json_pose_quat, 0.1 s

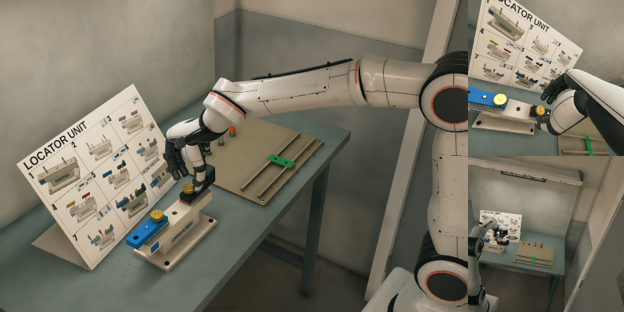R 653 107 149, 0 0 -100, 99 -17 0, 45, tips 21 32 177, 33 99 178, 9 99 178, -14 57 94, -30 56 84. Camera -32 748 882, 52 -62 -58, -76 -65 0
{"arm": {"position": [0.653, 0.107, 0.149], "rotation": [0.000, 0.764, 0.645, -0.001], "gripper": 0.045, "thumb": [0.021, 0.032, 0.177], "index": [0.033, 0.099, 0.178], "middle": [0.009, 0.099, 0.178], "ring": [-0.014, 0.057, 0.094], "little": [-0.030, 0.056, 0.084]}}

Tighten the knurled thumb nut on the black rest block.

{"arm": {"position": [0.653, 0.107, 0.158], "rotation": [0.000, 0.764, 0.646, -0.002], "gripper": 0.043, "thumb": [0.021, 0.034, 0.177], "middle": [0.009, 0.100, 0.178], "little": [-0.030, 0.055, 0.085]}}
